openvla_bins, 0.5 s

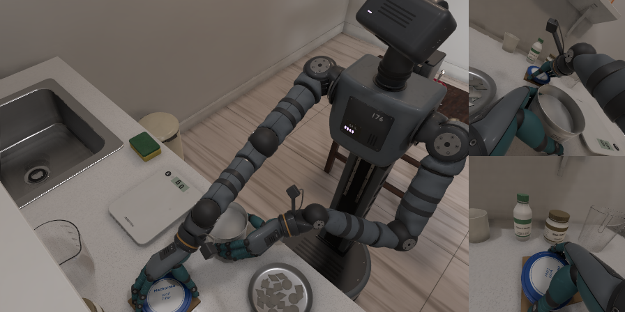R -153 326 777, 2 94 34, -95 12 -27, 96, tips 16 -18 121, 21 110 122, 4 109 124, -12 106 121, -28 106 100. L -16 187 880, -81 -9 58, 48 -65 58, 96, tips 14 8 123, 20 -105 123, 3 -102 126, -13 -100 122, -28 -99 105. Camera 822, 0 -67 -74

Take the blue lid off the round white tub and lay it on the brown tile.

128 130 130 128 128 128 255 129 125 128 129 132 127 128 130 128 127 129 128 128 128 128 128 129 129 128 128 128 217 127 136 130 128 124 128 128 124 129 127 126 128 128 128 128
